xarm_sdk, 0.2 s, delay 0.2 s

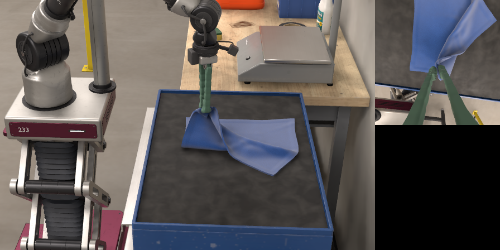R 243 494 1067, 1 0 -100, 93 37 1, 3. Camera 1754 523 1889, -86 -4 -51, -5 100 0
arm.set_servo_cartesian([242.8, 493.8, 1066.8, 179.4, 0.0, 111.8])
arm.set_gripper_position(29)

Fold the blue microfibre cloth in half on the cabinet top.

arm.set_servo_cartesian([195.9, 484.3, 1040.1, 179.8, -0.1, 128.6])
arm.set_gripper_position(12)
